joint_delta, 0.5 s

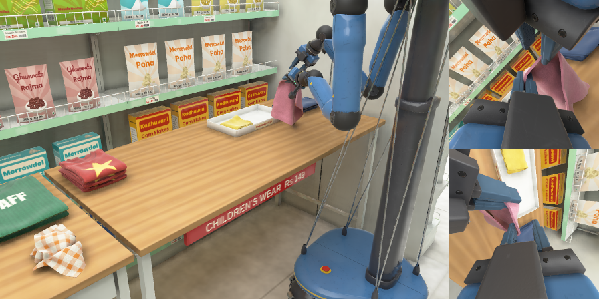R joints -28 2 140 -19 -106 -71, 463 -89 1094, 63 -2 -78, 78 -3 63, 36. L joints -38 -17 125 -24 -32 -25, 471 -31 1064, 88 -42 -19, -42 -55 -72, 7. Torso joints 737. Base. Camera -518 1423 1454, 64 -66 -40, -72 -69 -1

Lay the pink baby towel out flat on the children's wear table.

R535491513527506478500 L500500500500500500499 B500500500
